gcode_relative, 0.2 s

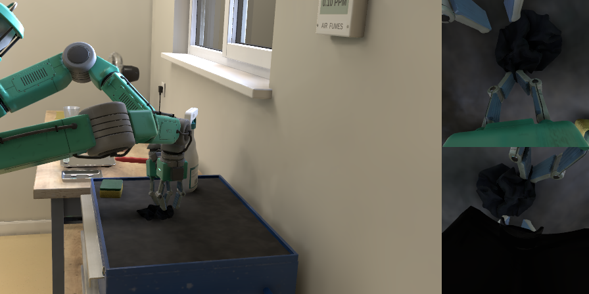R 577 5 1003, -1 7 -100, 98 18 1, 25. L 569 93 973, 2 -29 -96, -100 -7 0, 4. Base. Camera 300 -1352 1506, 29 93 -23, 96 -28 6

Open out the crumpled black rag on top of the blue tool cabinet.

T1 G91 G1 X1.7 Y6.9 Z-11.3 A0.1 B0.1 C-1.2 S16.1
T2 G91 G1 X0.0 Y0.0 Z0.0 A0.0 B0.0 C0.0 S5.6
